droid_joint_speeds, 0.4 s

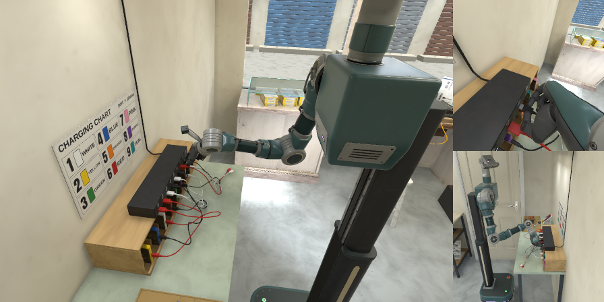R joints 6 17 -17 106 -22 -89 112, 527 -240 127, 50 9 -86, 7 -100 -6, 4, tips 18 33 107, 18 59 109, 7 45 63, -10 43 57, -22 42 51. Torso joints 905. Base. Camera 286 590 731, 8 -84 -54, -99 -12 3

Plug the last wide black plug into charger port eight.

[0.05, -0.01, 0.00, -0.06, 0.01, 0.02, -0.01, 1.00, 0.001, 0.006, -0.003, 0.003, -0.006, -0.003, 0.000, 0.000, 0.000, 0.000, 0.001, -0.003, 0.000, 0.000, 0.000, 0.000, 0.000, 0.000, 0.000]
